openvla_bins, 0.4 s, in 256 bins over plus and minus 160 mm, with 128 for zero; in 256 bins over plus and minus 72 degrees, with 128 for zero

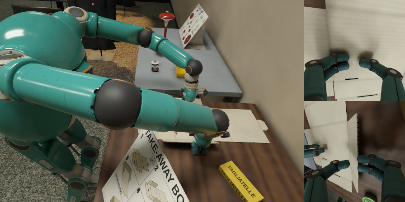R 167 153 752, -3 41 91, -2 91 -41, 15, tips 0 -19 129, 12 13 128, -12 14 128. L 166 61 944, -5 85 52, 1 52 -85, 19, tips 0 18 130, 12 -18 131, -12 -18 131. Base. Camera 637, 5 -78 -63

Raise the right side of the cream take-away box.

129 109 133 131 128 128 34 128 128 128 128 132 130 128 133 130 128 128 128 128 128 128 41 128 128 128 128 128 128 128 129 128 128 128 128
